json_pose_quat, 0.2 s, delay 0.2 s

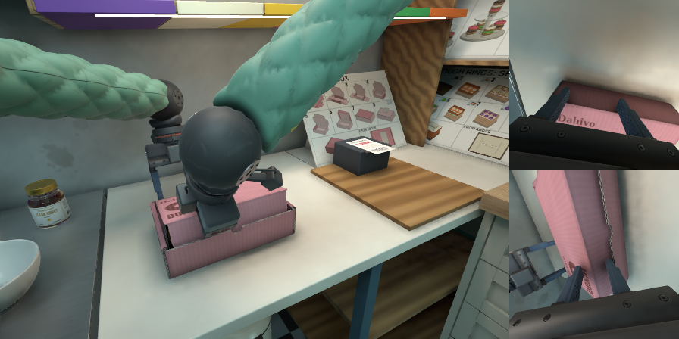R 718 41 99, 62 -6 -78, -77 8 -63, 40. L 891 30 63, -24 3 -97, -10 -99 0, 82. Base. Camera 335 164 354, 78 -47 -40, -53 -85 -4
{"right": {"position": [0.718, 0.041, 0.099], "rotation": [0.224, -0.633, 0.699, -0.247], "gripper": 0.040}, "left": {"position": [0.891, 0.030, 0.063], "rotation": [0.007, -0.992, 0.050, 0.119], "gripper": 0.082}, "base": [0.000, 0.000, 0.000]}

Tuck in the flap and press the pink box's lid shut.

{"right": {"position": [0.717, 0.041, 0.100], "rotation": [0.129, -0.658, 0.729, -0.138], "gripper": 0.052}, "left": {"position": [0.890, 0.030, 0.062], "rotation": [0.007, -0.991, 0.050, 0.121]}}
